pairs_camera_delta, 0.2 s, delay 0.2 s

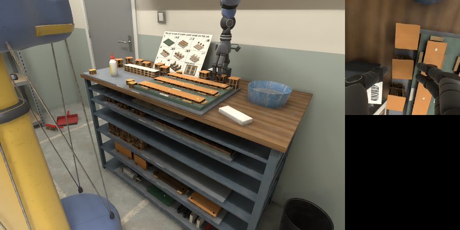R 281 -244 1126, -2 89 46, -58 36 -73, 70, tips 0 -47 177, 15 46 178, -15 45 178. Base. Camera 1267, 1 -89 -46

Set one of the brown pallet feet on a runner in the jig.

position x=+0 y=+14 z=+6 rotation rx=+0.3 ry=-0.3 rz=-0.2 grip=-1 thumb thumb_x=+0 thumb_y=+0 thumb_z=+0 index index_x=+0 index_y=+0 index_z=+0 middle middle_x=+0 middle_y=+0 middle_z=+0 | base forward=+0 left=+0 turn_left=+0.0
